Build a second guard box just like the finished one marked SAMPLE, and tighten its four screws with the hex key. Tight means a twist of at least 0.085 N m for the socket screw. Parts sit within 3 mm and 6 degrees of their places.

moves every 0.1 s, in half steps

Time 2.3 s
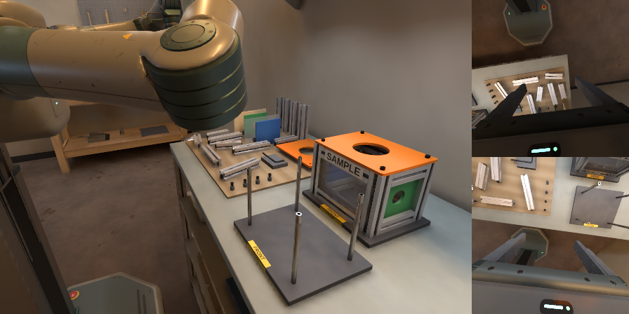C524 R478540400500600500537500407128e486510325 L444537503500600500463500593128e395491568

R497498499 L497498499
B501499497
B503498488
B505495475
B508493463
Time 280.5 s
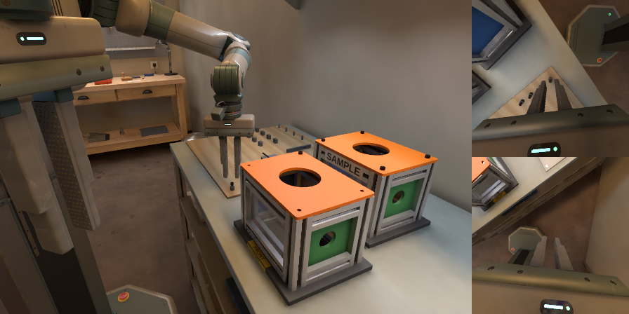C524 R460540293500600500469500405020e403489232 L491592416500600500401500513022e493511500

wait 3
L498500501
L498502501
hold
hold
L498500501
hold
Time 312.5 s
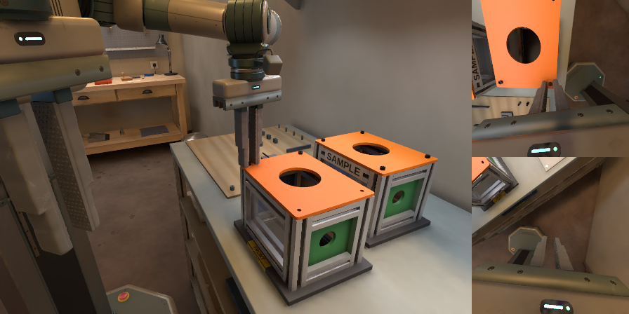C524 R460540293500600500469500405020e403489232 L502562374500600500423500436016e511495458

L499498503500366500500e497516499
L499498503500368500500
L499498503500368500500
L498500501500366500500
L499500503500366500500
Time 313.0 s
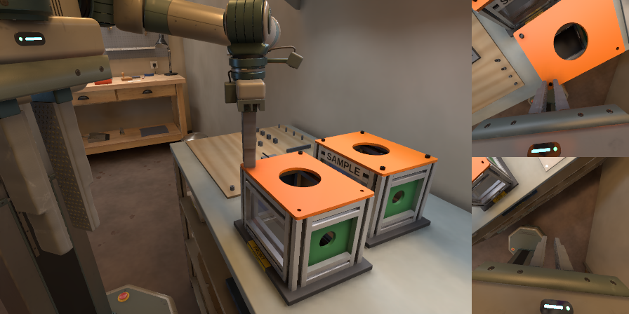C524 R460540293500600500469500405020e403489232 L502562374500600500515500401016e511499458

L498500501500366500500
L497498503500366500500
L497498503500374500500e495518494
L497498503500408500500
L499498503502458499483
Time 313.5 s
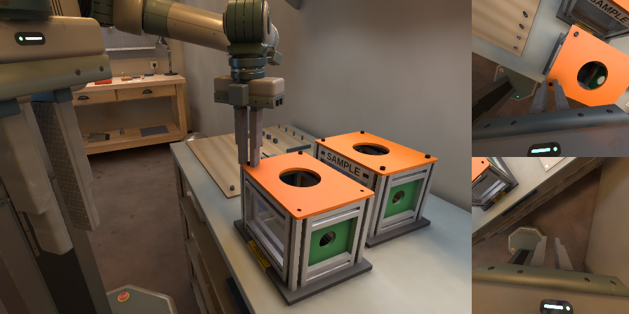C524 R460540293500600500469500405020e403489232 L502562374500600499586500449016e509504458

L499498503502526499500
L496498502500584500500
L496500502500620500500
L496500502500632500500
L496498502500636500500
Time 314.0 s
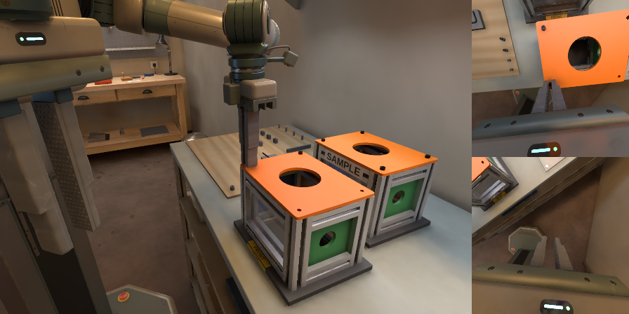C524 R460540293500600500469500405020e403489232 L503562374500600500533500406009e510501458

L496498502500634500500e506474499
L496498502500634500500
L496498502500634500500
L497498503500634500500
L497498503500634500500
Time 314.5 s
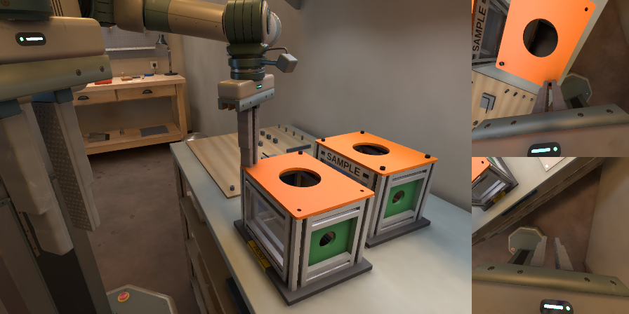C524 R460540293500600500469500405020e403489232 L503562374500600500436500423009e511496458

L497498503500634500500
L497498503500636500500
L497498503502636499500e504478494
L499498503502634499500
L499498503502634499500
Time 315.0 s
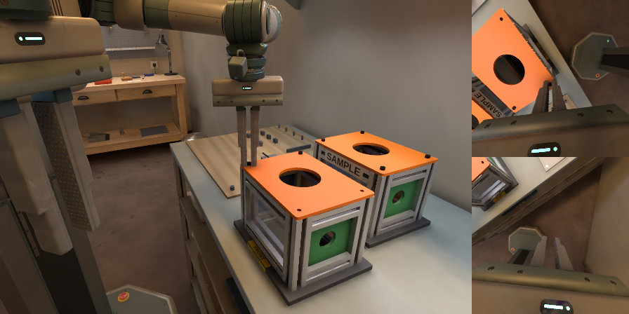C524 R460540292500600500469500405020e403489232 L503562374500600500401500516009e512492458

L499498503500634500500
L499498503500634500500
L499498503500634500500
L497498503500634500500e502482495
L497496503502634499500
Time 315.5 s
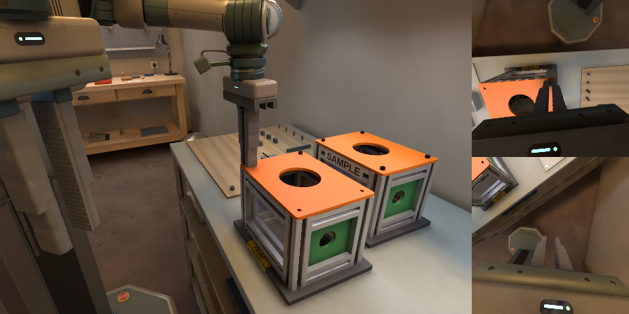C524 R460540293500600500469500405020e403489232 L502562374500600500454500589009e512488458

L499496503502636499500
L499496503502636499500
L499498503500634500500
L499498503500634500500
L499498503500634500500
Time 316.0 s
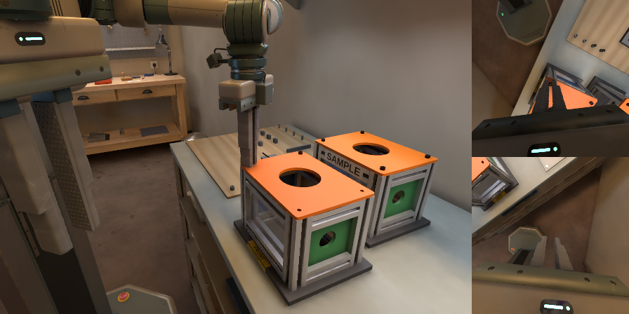C524 R460540293500600500469500405020e403489232 L502562374500600500553500585009e513485458

L499496503500634500500e502482495
L497496503500634500500
L497496503499628498500
L497496503499590498500
hold
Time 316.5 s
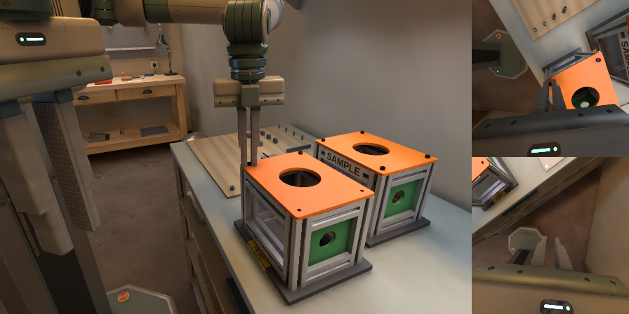C524 R460540292500600500469500405020e403489232 L503562374500600500600500506009e513482458

L497496503500514500500
hold
hold
hold
L497494503500500500514
L496488502
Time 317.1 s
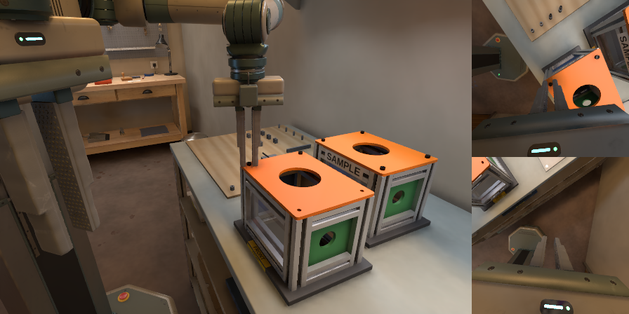C524 R460540292500600500469500405020e403489232 L502562374500600500600500499023e513482458

L496468502
L500452504500494500500
L506456532500468500500
L510474561500436500500
L512502580500404500500e488500576
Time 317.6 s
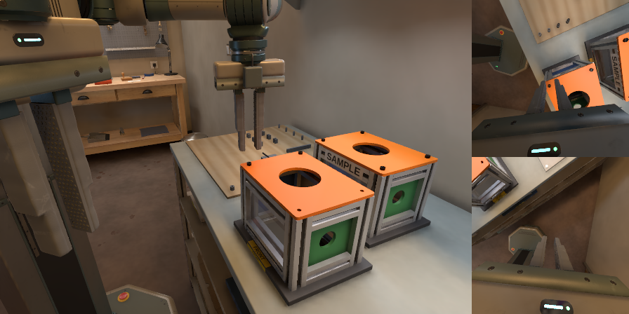C524 R460540292500600500469500405020e403489232 L504555380501600500597499524023e513478463

L512520585500384500500
L511534583501374502500
L509540579501370502500
L510544576500368500500
L510544575500368500500
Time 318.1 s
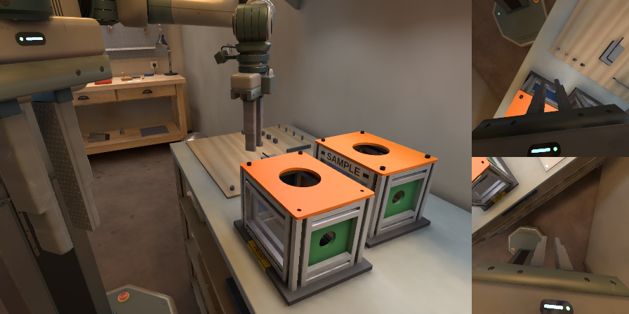C524 R460540293500600500469500405020e403489232 L506563397500600500535500594023e508483480

L509546573500368500500e473530562
L508550571500368500500
L510554570500368500500
L508558567500368500500
L509560564500368500500
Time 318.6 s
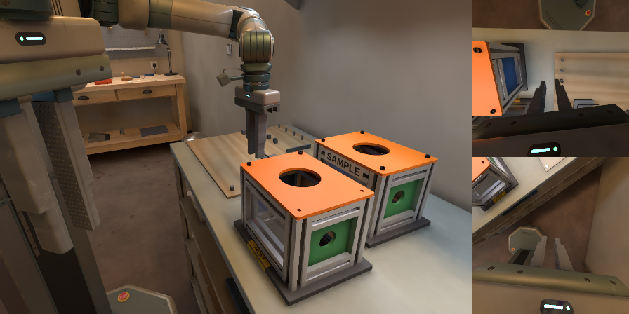C524 R460540293500600500469500405020e403489232 L508574411500600500447500585023e501491495

L508560562500370500500e468536545
L508562556500378500500
L506560548499392498500
L504558538501420497500
L502550528501448497500
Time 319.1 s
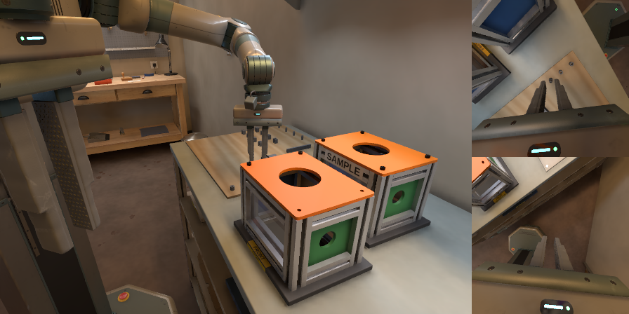C524 R460540293500600500469500405020e403489232 L511589423500600500400500509023e494499504

L500532515500474500500
L499514507
hold
hold
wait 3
L499498498
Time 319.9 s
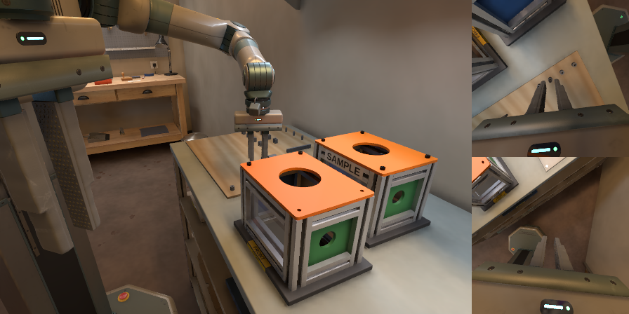C524 R460540293500600500469500405020e403489232 L511592425500600500400500502023e493501505

hold
hold
L497498499
hold
hold
L499512503
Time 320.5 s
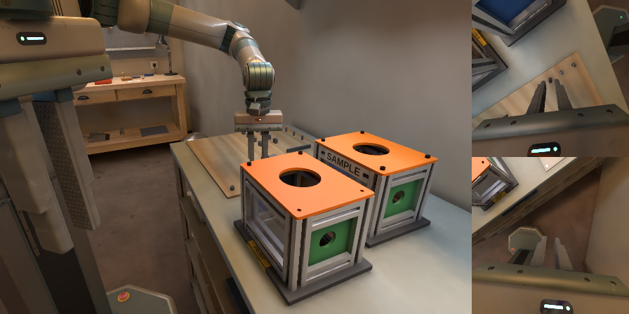C524 R460540293500600500469500405020e403489232 L511592424500600500400500502023e493501504

L497526503
L497532503
L498528501499500498500
L498522501
L496516502
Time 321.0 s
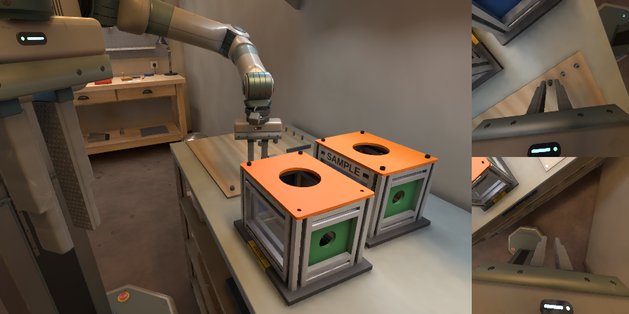C524 R460540293500600500469500405020e403489232 L510598425500600500400500502023e493504504

L498508501
hold
hold
L498500501500500500477
hold
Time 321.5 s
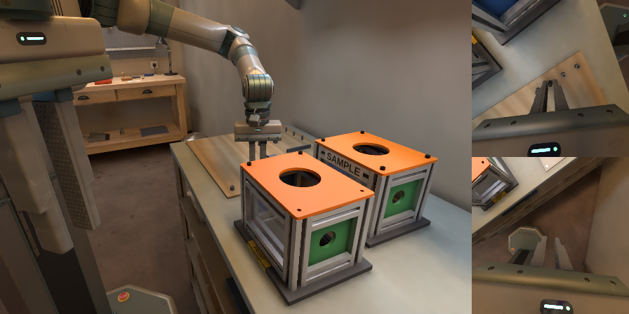C524 R460540293500600500469500405020e403489232 L511599425500600500400500502009e493505504

hold
L498498501
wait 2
L498474501
L498446501500498500500
L500414496500490500500e510456507
L502394490500478500500
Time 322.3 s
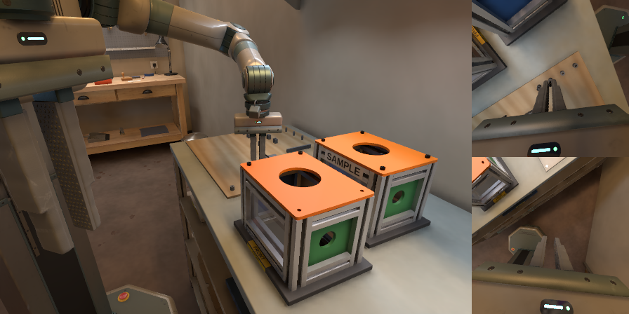C524 R460540293500600500469500405020e403489232 L511591425500600500400500500008e493501505

L508386479500450500500
L511386466500422500500
L521394449501402502500
L527402433501392502500e543474435
L534412419500388500500e548472421
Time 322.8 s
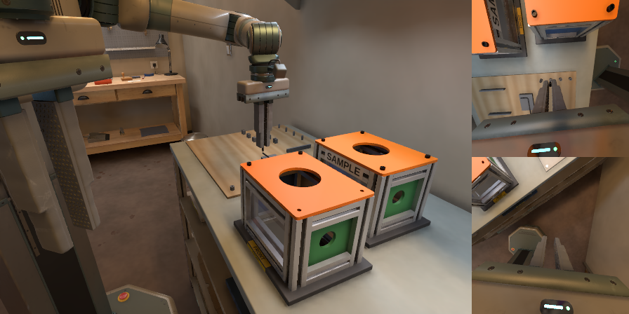C524 R460540293500600500469500405020e403489232 L514570418500600500412500452008e498493499

L538420410500386500500
L541432402500386500500
L548442397500386500500
L551452394499386498500
L552460391499386498500
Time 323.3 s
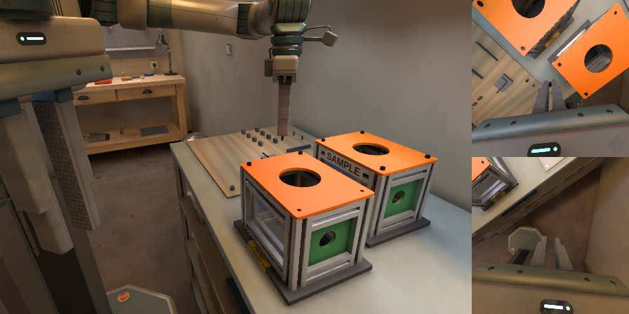C524 R460540293500600500469500405020e403489232 L523554397499600500480500402008e508489478

L554466390499386498500
L554472390499386498500
L554482392501386497500
L556492391501386497500
L555502389499386498500
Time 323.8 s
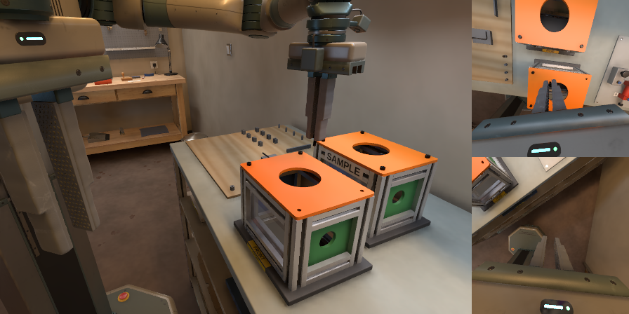C524 R460540293500600500469500405020e403489232 L537548369499600501570501428008e513488450

L554510390498388496500
L552518396498400496500
L547526404500416496500
L538534428500444496500
L527538453498468496500
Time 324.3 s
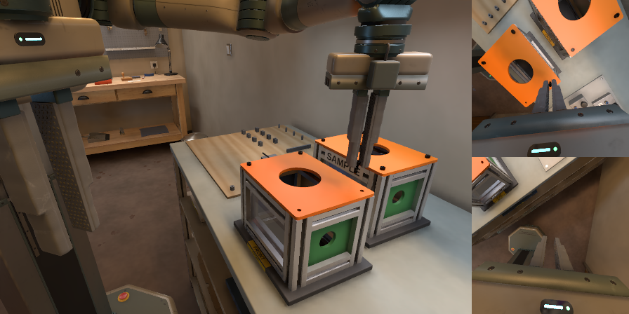C524 R460540292500600500469500405020e403489232 L548552346499600501600501491008e510489423

L517528479
hold
L501504502499500498500
hold
hold
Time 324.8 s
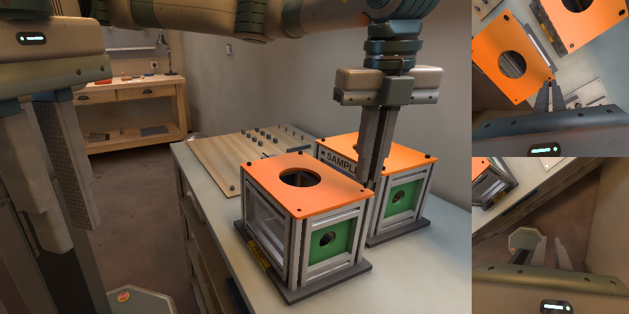C524 R460540293500600500469500405020e403489232 L550556344500600500600500497008e509490419

L495504509
L497508517
L497508517
hold
hold
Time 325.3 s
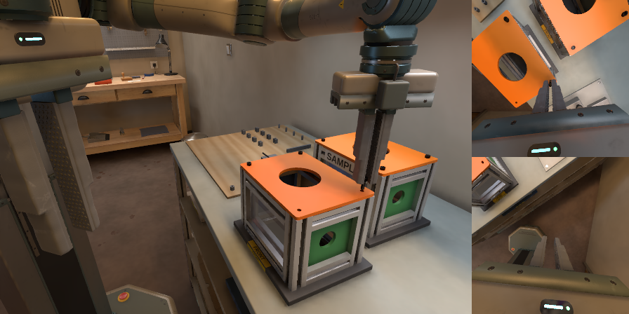C524 R460540293500600500469500405020e403489232 L550558345501600500600499497008e509491421

hold
hold
hold
hold
L499496507
L499496507
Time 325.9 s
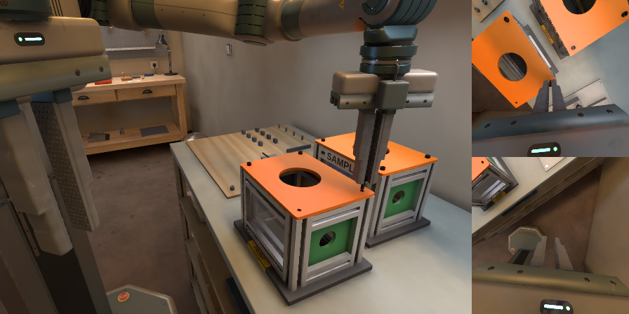C524 R460540292500600500469500405020e403489232 L550558345501600500600499497008e509491421

hold
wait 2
L499500503
hold
L500504504
L499506503
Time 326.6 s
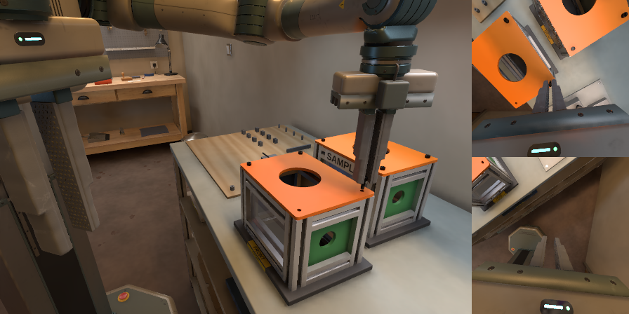C524 R460540292500600500469500405020e403489232 L550558346500600500600500497008e509491421

L497510503
L497510503
L497510503
L499508503
L499510503
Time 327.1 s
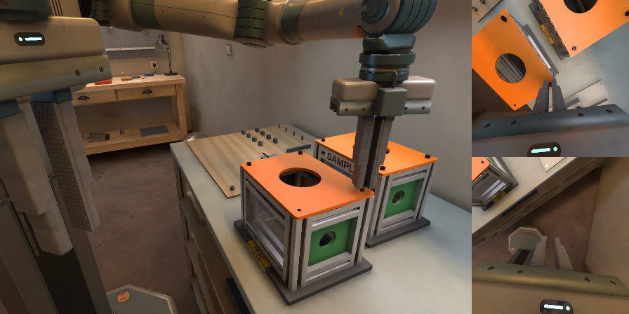C524 R460540292500600500469500405020e403489232 L550560346500600500600500497008e509493421

L499510503
L497508503
hold
hold
L500500504500544500500
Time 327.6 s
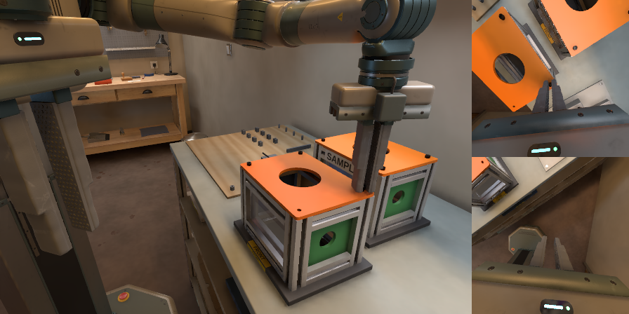C524 R460540292500600500469500405020e403489232 L550562345501600500600499497008e509494421

L500500504500588500500
L499500503500620500500
L499500503500628500500
L499500503500630500500
L499500503500630500500
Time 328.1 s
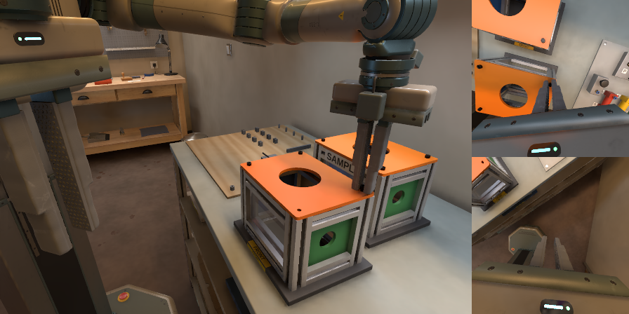C524 R460540292500600500469500405020e403489232 L550562345500600500566500425008e509492421

L499500503500630500500
L499500503500630500500
L497500503500630500500
L497500503500630500500
L497500503500630500500
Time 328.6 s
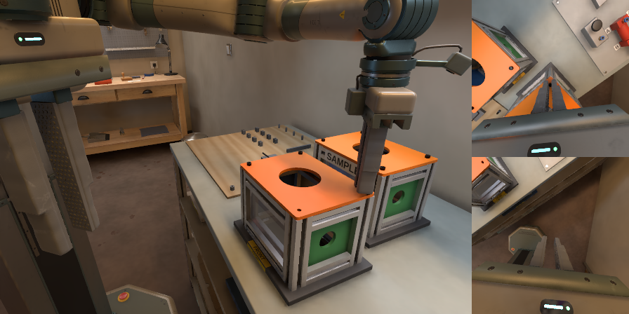C524 R460540292500600500469500405020e403489232 L550562345500600500472500404008e509490420

L497500503500630500500
L497500503500630500500
L497500503500630500500
L497500503500630500500
L497500503500630500500
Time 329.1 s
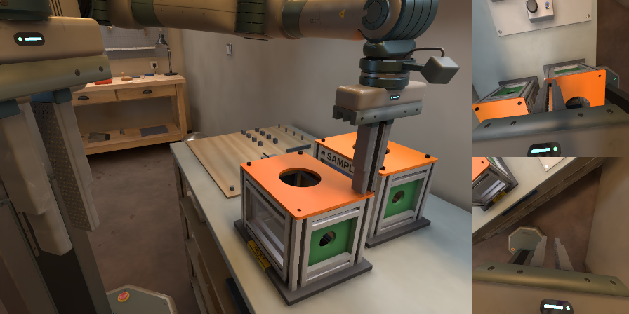C524 R460540292500600500469500405020e403489232 L550562345500600500404500472008e510489420

L497500503500630500500
L497500503500630500500
L497500503500630500500
L497500503500630500500
L498500505500630500500
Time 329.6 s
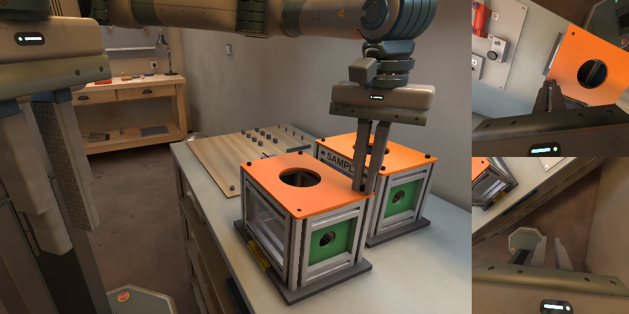C524 R460540292500600500469500405020e403489232 L550562345500600500425500566008e510488421

L498500505500630500500
L498500505500630500500
L498500505500630500500
L500500504500630500500
L499500503502630499500
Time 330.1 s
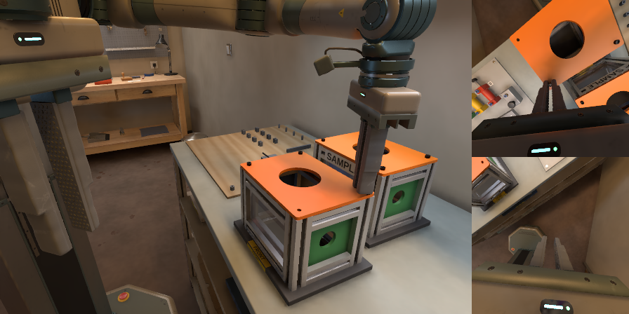C524 R460540292500600500469500405020e403489232 L550562345500600500505500600008e510487421

L499500503502630499500
L499500503500624500500
L499500503500586500500
L499500503500544500500
hold
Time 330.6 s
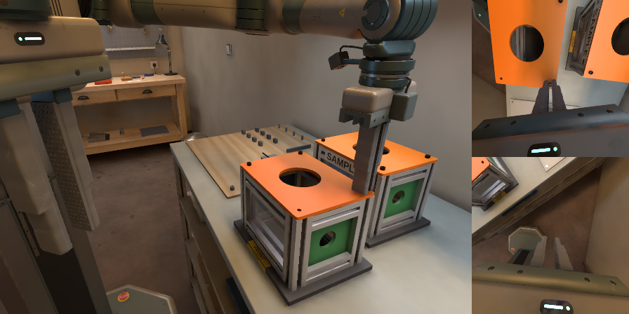C524 R460540293500600500469500405020e403489232 L550562345500600500580500561008e510486420

hold
hold
L499500503499454498514
L499500503499408498509
L497500503500374500500
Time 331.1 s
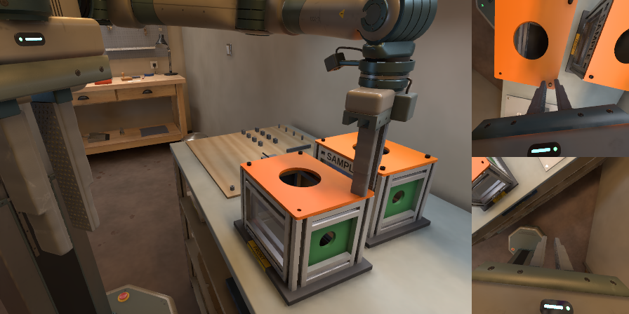C524 R460540292500600500469500405020e403489232 L550563345500600500564499576017e510486421

L497496503498366501500
L497496503498366501500
L497496503499366498500
L499498503500366500500
L499498503500366500500
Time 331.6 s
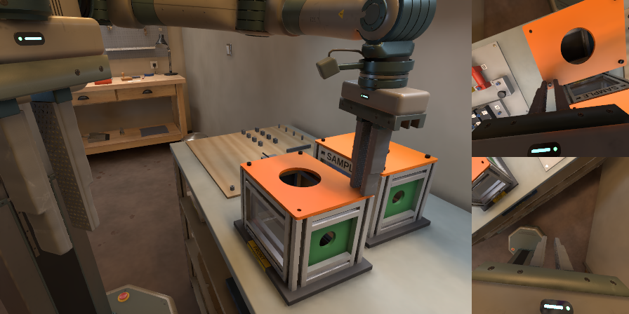C524 R460540292500600500469500405020e403489232 L550562346500600500468500595017e510487421

L499498503500366500500
L496498502500368500500
L497498503500368500500
L497498503499366498500
L497498503499366498500
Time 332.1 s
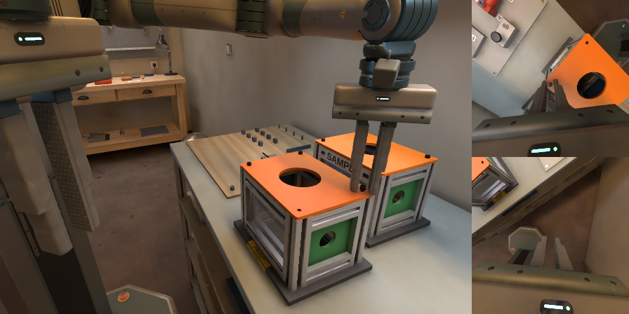C524 R460540292500600500469500405020e403489232 L550562345500600500405500532017e510488421

L497498503499366498500
L497498503498366501500
L497498503498366501500
L497498503500366500500
L499498503500366500500
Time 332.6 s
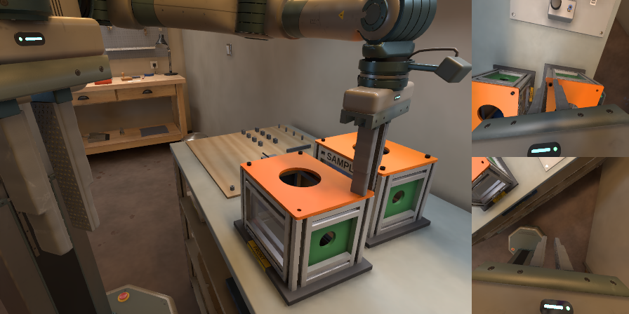C524 R460540292500600500469500405020e403489232 L550562346500600500432500427017e510489421

L497498503500366500500
L497498503500366500500
L497498503500366500500
L499498503499368498500e496518491
L499498503499368498500
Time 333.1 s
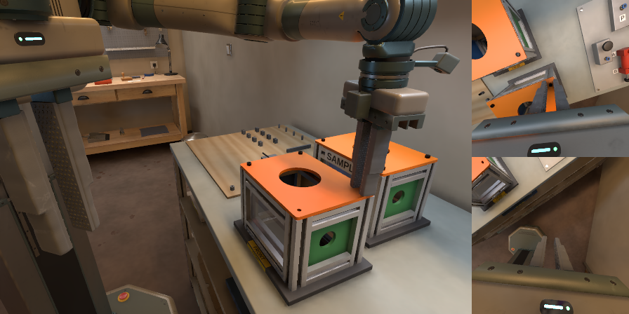C524 R460540292500600500469500405020e403489232 L550562345500600500527500404017e509490421

L497498503500366500500
L497498503500366500500
L499498503500366500500
L499498503500366500500
L499498503500374500500
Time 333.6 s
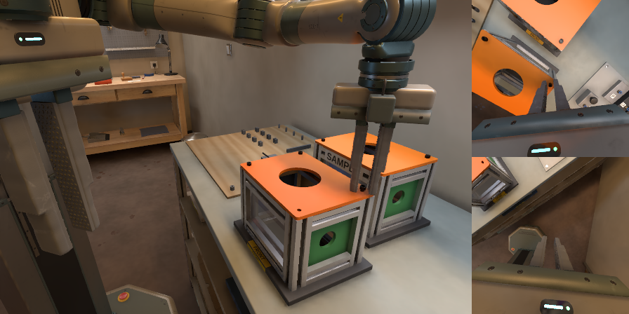C524 R460540292500600500469500405020e403489232 L550562345500600500593500464017e509493421

L497498503500408500500
L497498503500456500483
L499498503500526500500
L499496503500584500500
L499496503500620500500
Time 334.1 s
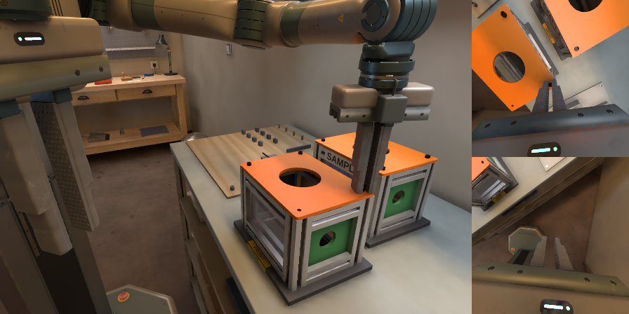C524 R460540292500600500469500405020e403489232 L550562345500600500600500492009e509493420

L499496503500632500500
L499496503500634500500
L499496503500634500500
L499496503500634500500
L499498503500634500500
